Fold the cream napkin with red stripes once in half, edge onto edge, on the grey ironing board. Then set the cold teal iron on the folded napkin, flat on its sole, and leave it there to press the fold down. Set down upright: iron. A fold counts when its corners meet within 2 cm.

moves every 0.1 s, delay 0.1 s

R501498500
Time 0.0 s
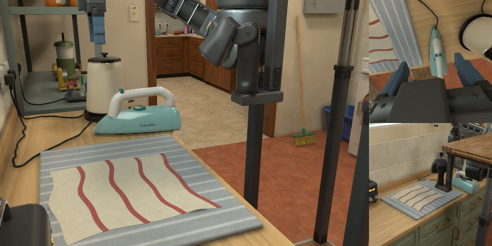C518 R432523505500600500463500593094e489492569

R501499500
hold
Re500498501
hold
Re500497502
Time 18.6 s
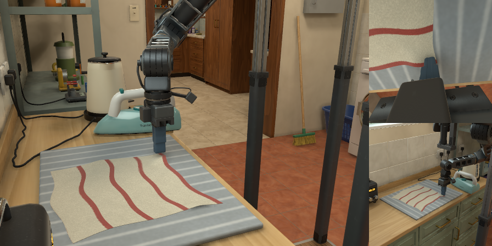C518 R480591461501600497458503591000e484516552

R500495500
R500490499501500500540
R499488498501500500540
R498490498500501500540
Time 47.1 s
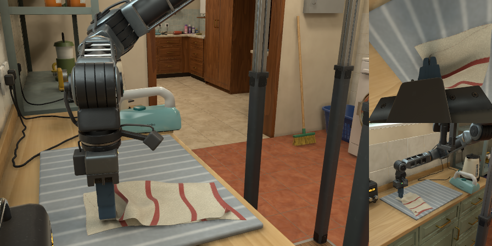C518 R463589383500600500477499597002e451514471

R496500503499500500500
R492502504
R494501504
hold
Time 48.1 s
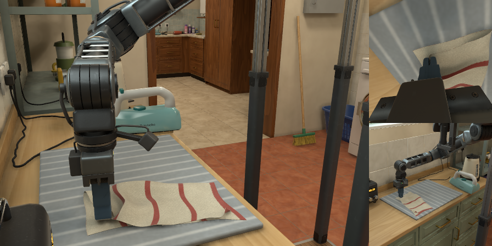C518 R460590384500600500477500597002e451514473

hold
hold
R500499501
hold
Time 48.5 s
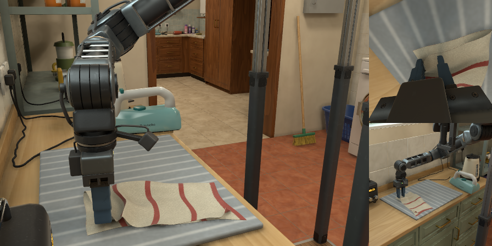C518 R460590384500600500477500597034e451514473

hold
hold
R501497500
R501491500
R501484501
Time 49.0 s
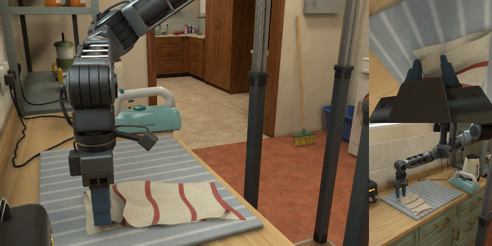C518 R460590384500600500477500597040e451514473

R501478501
R501474501e493488500
R501477500e493488499
R501483500
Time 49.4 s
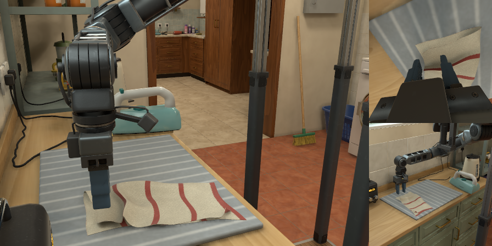C518 R460580384500600500477500597040e448510473

R502491500
R501496501
hold
hold
R502499501500495500500
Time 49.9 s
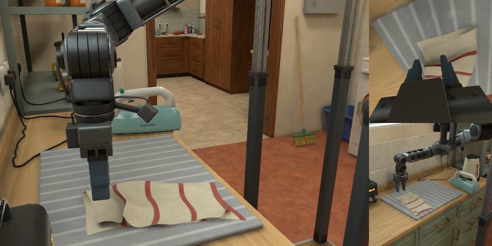C518 R460578384500600500477500597040e448509473

R503499501500491500503
R503499501500486500500
R504499502500483500500
R504499502500481500500
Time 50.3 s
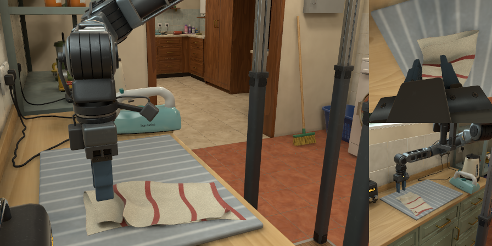C518 R461578384500600500462500593042e448508473

R505499502500480500500e496491499
R505500502500480500500e495490498
R504499502500480500500
R504499503500481500500
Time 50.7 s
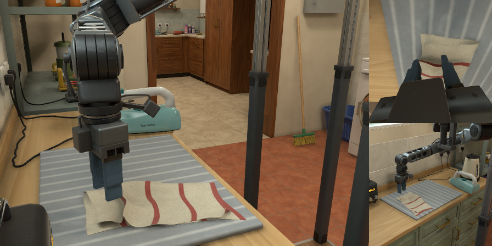C518 R463579385500600500437500578043e446505473

R505499503500481500504
R505500502500481500500
R504499502500481500505e497492498
R504499502500480500500e496490498
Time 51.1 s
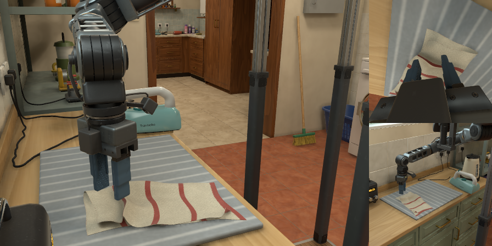C518 R465579386500600500417500556048e445503473

R504499502500480500500
R505500502500481500500
R505499503500481500500
R505500503500481500500
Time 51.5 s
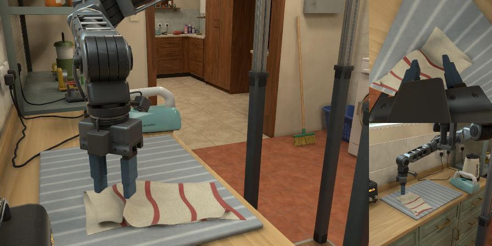C518 R466579387500600500405500530048e443499472

R504499502500481500503
R504499502500480500500e497491497
R504499502500480500505e497491497
R505500502500481500500e498493497
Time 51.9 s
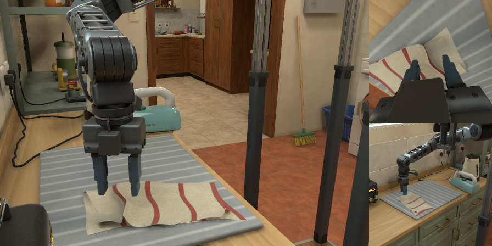C518 R468580387500600500400500501048e443497471

R505501502500481500506e498494497
R504503502500482500500e499496497
R503506502500483500500e500498497
R502508501500488500500e501501497
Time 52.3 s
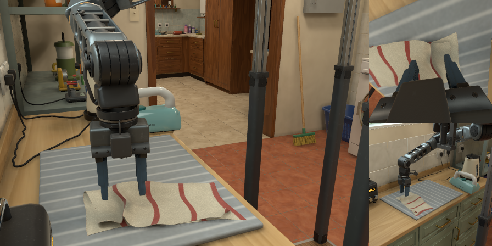C518 R469582388500600500405500470054e442494469

R502511501500494500500e502505498
R502514501e503508498
R502516501500499500500e504509499
R501516501e504509499
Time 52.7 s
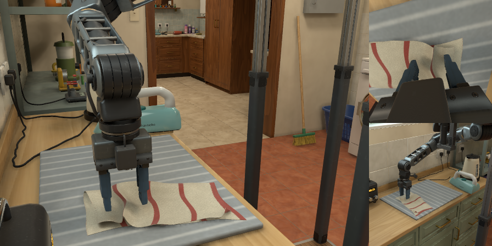C518 R470588388500600501407501465054e443497468

R501514501e503507499
R501508501
hold
hold
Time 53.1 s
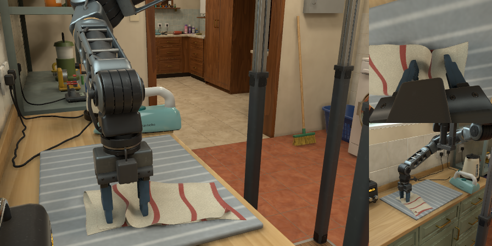C518 R470593388500600501407500464054e444499468

R501498500
R501499500
R501500500
hold
R500500501
hold
R501500501
hold
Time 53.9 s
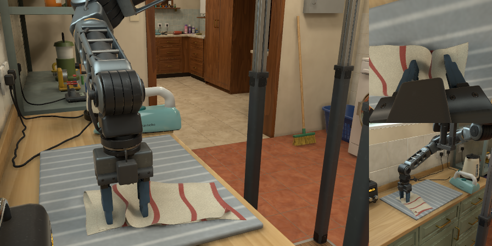C518 R470593388500600500407500464054e444499468

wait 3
R500500501
R500500501500500501500
hold
R501500501500500500500
hold
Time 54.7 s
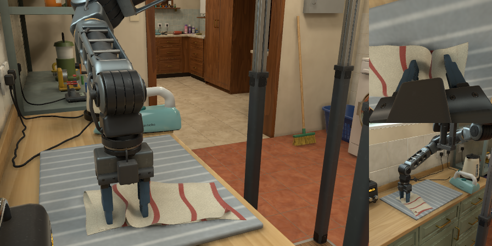C518 R470593388499600500407499464054e444499468

hold
R500500501500500500505
hold
hold
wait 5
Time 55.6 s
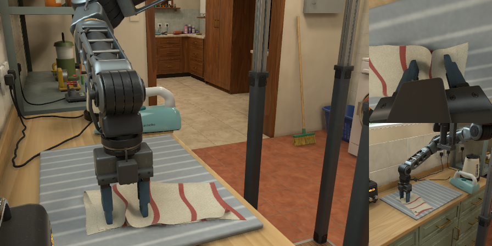C518 R470593388500600500407500464054e444499468

hold
hold
R501500500500500500505
hold
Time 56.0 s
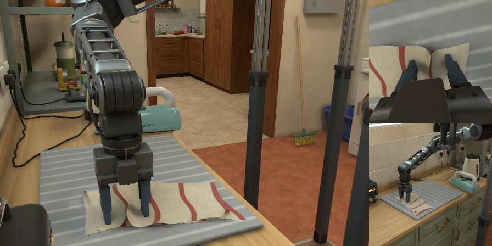C518 R470593388500600500407500464063e444499468

hold
R501499501
R501500501500500500506
hold
hold
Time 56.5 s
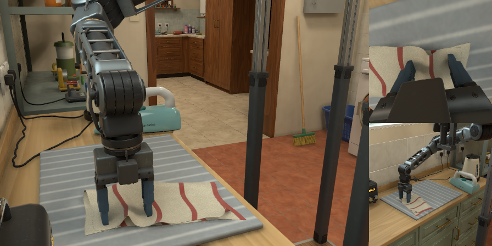C518 R470593388500600500407500465069e444499468

hold
R500499501500500500505
hold
R500500500
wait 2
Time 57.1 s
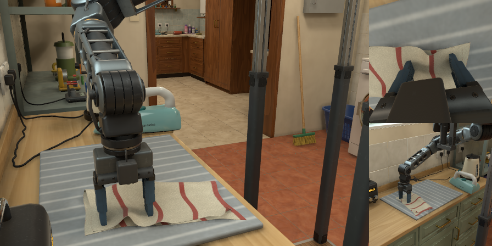C518 R470593388500600500406500465074e444499468

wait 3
R501500500500500500505
hold
R501499499500500500510
R502499499
R502500499500500500511
R502500499
R501499498500500500505
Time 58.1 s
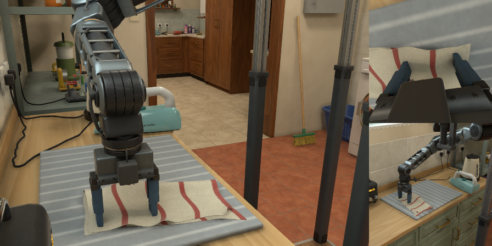C518 R470593388500600500406500465089e444499467

hold
R501500499
hold
hold
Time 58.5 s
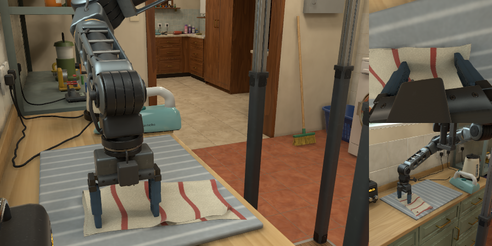C518 R470593387500600500406500465093e444500467

hold
R501488501500501500500
R503477501500503500496
R508473502500508500497
R514476503500512500490
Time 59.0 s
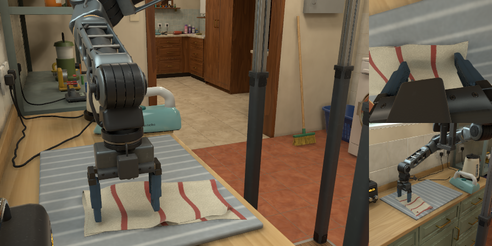C518 R471588387500600500406500467094e444498467

R519483503500515500500
R522491504500517500487e502505500
R523496504500518500500
R524497504500518500487
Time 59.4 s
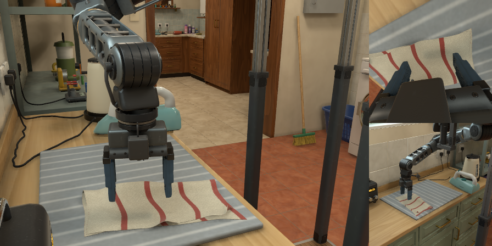C518 R478582388500600500401500487084e444498468

R525498504500518500500
R525498504500518500493
R525498504500518500500
R526498505500518500494
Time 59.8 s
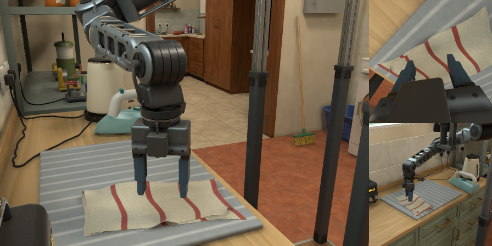C518 R488581390500600500401500515064e446504468

R525499505500518500500e509515497
R525498504500518500493e509514497
R524498504500518500500e510516497
R525498504500518500494e512518498
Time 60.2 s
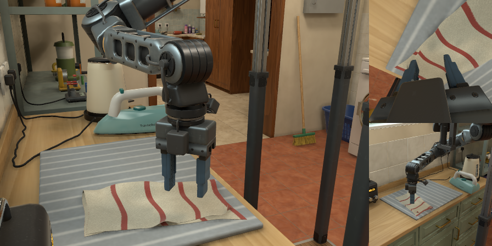C518 R499581391500600500409500541051e450511467

R524498504500518500500e513518497
R525498505500517500494e513518497
R524499505500517500500e514518497
R523498504500516500500
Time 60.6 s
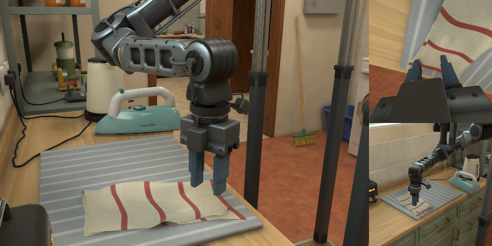C518 R509581393500600500423500563039e456519466

R518498503500513500500
R512499502500508500500
R506499501500504500500
R502498501500501500497
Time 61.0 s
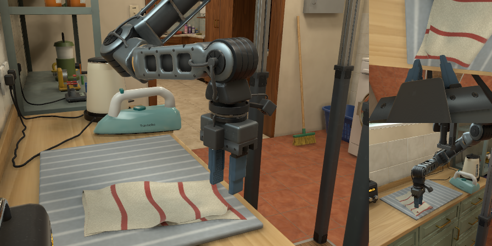C518 R517581394500600500436500577039e461525465

hold
hold
hold
hold
